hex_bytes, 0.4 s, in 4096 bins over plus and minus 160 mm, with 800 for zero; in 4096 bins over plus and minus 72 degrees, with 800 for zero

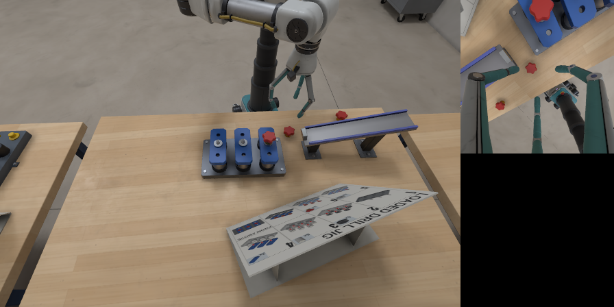R 191 519 532, 0 100 0, -48 0 88, 90, tips 0 -52 200, 45 26 200, -45 26 200. Base. Camera 679, -2 84 54, 100 3 0

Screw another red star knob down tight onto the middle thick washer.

7A5766A4D8067FC38C7B3800800800800800800800800800800800800
